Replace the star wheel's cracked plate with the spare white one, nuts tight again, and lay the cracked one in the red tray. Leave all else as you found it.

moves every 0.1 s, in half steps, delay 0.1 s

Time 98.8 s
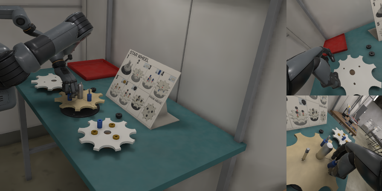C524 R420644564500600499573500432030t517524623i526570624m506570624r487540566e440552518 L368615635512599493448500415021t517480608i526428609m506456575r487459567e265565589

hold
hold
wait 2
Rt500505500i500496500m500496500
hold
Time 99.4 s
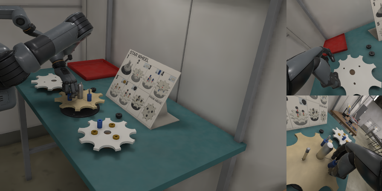C524 R420644564500600500573500432030t517524623i526570624m506570624r487540566e441552518 L368615635512599493448500415021t517480608i526428609m506456575r487459567e264565589

Ri500496500m500496500
Rt500504500i500496500m500495500
Ri500496500
Rt500503500i500496500m500495500
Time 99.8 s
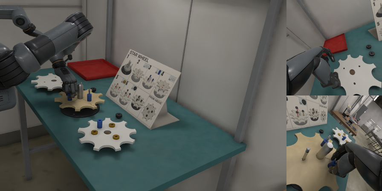C524 R420644564500600500573500432018t517530623i525564624m506564624r487540566e441552518 L368615635512599493448500414021t517480608i526428609m506456575r487459567e264565589

Rt500499500i500496500m500500501
Rt500503499i500499499m500499499
Rt501508498i500498499m500497498r500500498
Rt501512497i500497499m500495498r500500497
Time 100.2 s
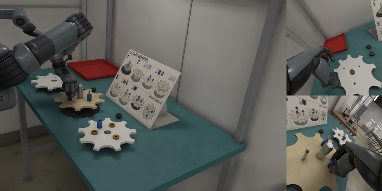C524 R420644564500600500573500432016t517530623i525563624m506562624r487540566e441552518 L368615635512599493448500414021t517480608i526428609m506456575r487459567e264565589

Rt501509498m500497499
Ri500496499m500496499r500500497
R501500499t500507498r500500497
hold
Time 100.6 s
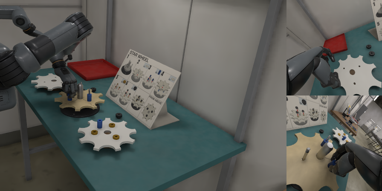C524 R420644564500600500573500432014t517532623i525563624m506562624r487540562e441552518 L368615635512599493448500414021t517480608i526428609m506456575r487459567e264565589

Rr500500497
hold
L501500499
R500498500r500501498
R500486500
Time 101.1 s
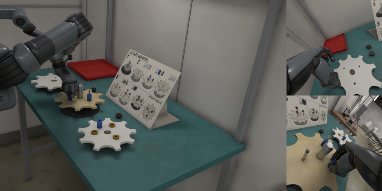C524 R420644564500600500573500432014t517532623i525563624m506562624r487540559e441552518 L368615635512599493448500414021t517480608i526428609m506456575r487459567e264565589

R500470500
R500452500r500501499 L500498500
R500438500
R501430499
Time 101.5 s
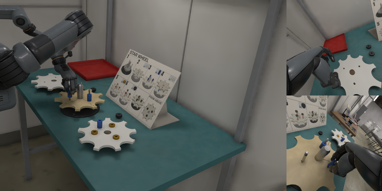C524 R420638564500600500573500432014t517532623i525563624m506562624r487542557e441549516 L368615635512599493448500414021t517480608i526428609m506456575r487459567e265565589

R503426497
R516436476
R539452445e526464432
R560474416e540470410
